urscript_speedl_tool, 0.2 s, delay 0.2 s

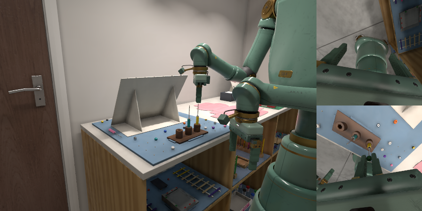R 189 169 847, 0 100 0, 9 0 100, 13. L 272 294 546, 0 100 0, -10 0 100, 110. Base. Camera 1142, 0 23 97, 100 0 0

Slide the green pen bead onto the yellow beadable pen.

speedl(in_tool([0.003, 0.001, 0.016, 0.00, 0.00, 0.00]), a=5) # right
rq_move(230) # right
speedl(in_tool([0.000, 0.000, 0.000, 0.00, 0.00, 0.00]), a=5) # left
rq_move(0) # left
set_base([0.000, 0.000, 0.00])
